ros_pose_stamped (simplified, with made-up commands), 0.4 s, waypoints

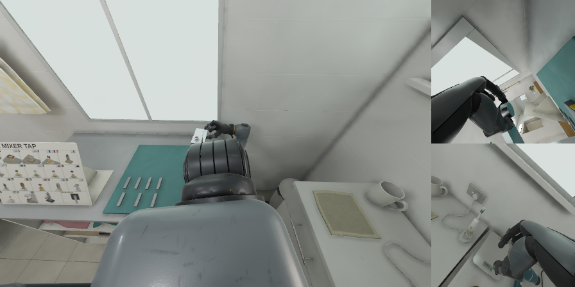R 559 -137 291, 0 0 -100, 100 -9 0, 15, tips 17 25 123, 25 68 125, 6 44 75, -13 40 66. L 49 668 152, -85 -53 0, 52 -83 -19, 16, tips 17 -23 124, 25 -67 125, 6 -44 64, -13 -41 57. Base. Head 85 46. Camera 57 81 682, 6 69 -72, 100 -9 0
right_pose: {position: {x: 0.5588, y: -0.1369, z: 0.2911}, orientation: {x: 0.739, y: 0.673, z: -0.001, w: 0.002}}
right_gripper: {position: 0.0147}
right_thumb: {thumb_x: 0.0169, thumb_y: 0.0247, thumb_z: 0.1234}
right_index: {index_x: 0.0254, index_y: 0.0681, index_z: 0.1249}
right_middle: {middle_x: 0.0056, middle_y: 0.0436, middle_z: 0.0745}
right_ring: {ring_x: -0.0131, ring_y: 0.0404, ring_z: 0.0663}
left_pose: {position: {x: 0.0494, y: 0.6676, z: 0.1525}, orientation: {x: 0.656, y: 0.260, z: -0.696, w: 0.131}}
left_gripper: {position: 0.0159}
left_thumb: {thumb_x: 0.0170, thumb_y: -0.0229, thumb_z: 0.1237}
left_index: {index_x: 0.0253, index_y: -0.0668, index_z: 0.1247}
left_middle: {middle_x: 0.0056, middle_y: -0.0437, middle_z: 0.0645}
left_ring: {ring_x: -0.0134, ring_y: -0.0413, ring_z: 0.0572}
base: {forward: 0.0000, left: 0.0000, turn_left: 0.000}
head: {pan: 1.482, tilt: 0.802}

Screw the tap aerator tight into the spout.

right_pose: {position: {x: 0.5588, y: -0.1374, z: 0.2913}, orientation: {x: 0.739, y: 0.673, z: -0.001, w: 0.002}}
right_gripper: {position: 0.0148}
right_thumb: {thumb_x: 0.0171, thumb_y: 0.0245, thumb_z: 0.1233}
right_index: {index_x: 0.0258, index_y: 0.0681, index_z: 0.1248}
right_middle: {middle_x: 0.0056, middle_y: 0.0436, middle_z: 0.0746}
right_ring: {ring_x: -0.0134, ring_y: 0.0412, ring_z: 0.0655}
left_pose: {position: {x: 0.0499, y: 0.6659, z: 0.1528}, orientation: {x: 0.687, y: 0.166, z: -0.707, w: 0.032}}
left_gripper: {position: 0.0230}
left_thumb: {thumb_x: 0.0171, thumb_y: -0.0181, thumb_z: 0.1237}
left_index: {index_x: 0.0264, index_y: -0.0724, index_z: 0.1247}
left_middle: {middle_x: 0.0056, middle_y: -0.0436, middle_z: 0.0686}
left_ring: {ring_x: -0.0133, ring_y: -0.0404, ring_z: 0.0607}
base: {forward: 0.0001, left: 0.0001, turn_left: 0.000}
